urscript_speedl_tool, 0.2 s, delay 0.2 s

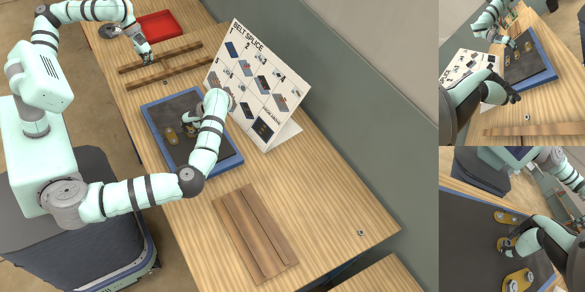R -98 973 712, 0 100 0, -96 0 28, 10, tips 13 24 105, 13 56 106, 6 37 62. L -276 884 965, -1 100 0, -78 -1 63, 0, tips 11 -49 99, 17 -33 102, 4 -37 102. Base. Camera 1887, 0 83 55, 100 0 0

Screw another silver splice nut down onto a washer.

speedl(in_tool([0.000, 0.000, 0.000, 0.00, 0.00, 0.00]), a=5) # right
rq_move(255) # right
set_thumb([0.007, 0.026, -0.013]) # right
set_index([0.008, -0.028, -0.011]) # right
set_middle([0.000, 0.000, 0.000]) # right
speedl(in_tool([0.000, 0.000, 0.000, 0.00, 0.00, 0.00]), a=5) # left
rq_move(255) # left
set_thumb([0.000, 0.000, 0.000]) # left
set_index([0.000, 0.000, 0.000]) # left
set_middle([0.000, 0.000, 0.000]) # left
set_base([0.000, 0.000, 0.00])
